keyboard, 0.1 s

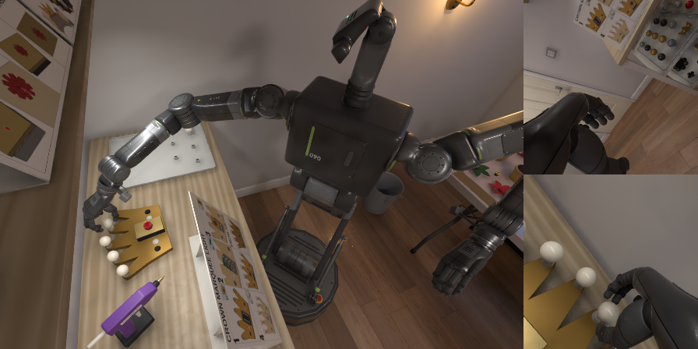R -500 836 477, 0 100 0, -73 0 -68, 38, tips 15 20 125, 24 74 126, 6 73 125, -10 40 66, -21 39 59. L 566 734 258, 4 89 -45, 94 11 32, 60, tips 15 -9 124, 21 -84 125, 4 -84 125, -12 -85 122, -27 -84 111. Base. Camera 896, 4 75 66, 100 -5 0

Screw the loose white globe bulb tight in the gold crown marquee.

R> w1 x11 thumb 0 3 0 index 0 -3 0 middle 1 -2 0
